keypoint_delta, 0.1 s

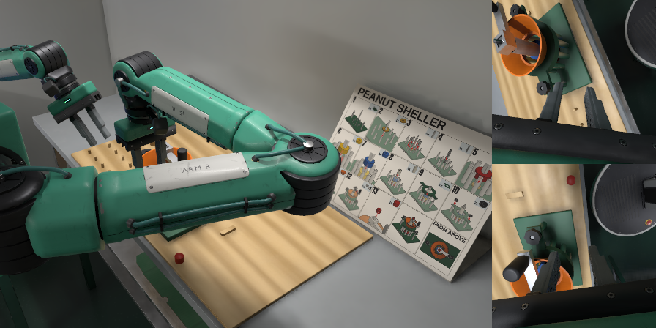R -192 530 799, 1 100 0, -76 1 -65, 40. L -346 545 955, 50 83 -23, -86 50 -6, 30. Camera 723, 1 54 84, 100 -1 0

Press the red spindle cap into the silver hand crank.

R515514475501500498501499498 L500500500500500500500500500
